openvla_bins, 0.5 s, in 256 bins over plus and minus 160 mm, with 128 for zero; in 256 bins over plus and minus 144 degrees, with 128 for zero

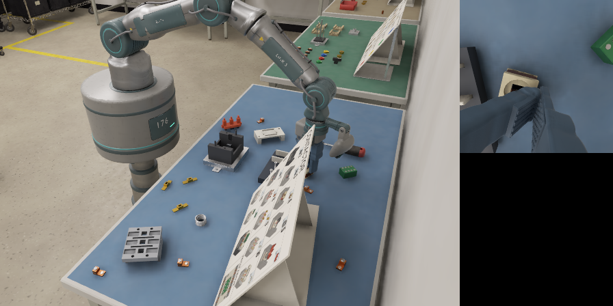R 254 44 1143, 4 83 55, 68 39 -62, 0. Base. Camera 732, -2 -82 -57

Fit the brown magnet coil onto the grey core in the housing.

128 128 128 128 128 128 113 128 128 128
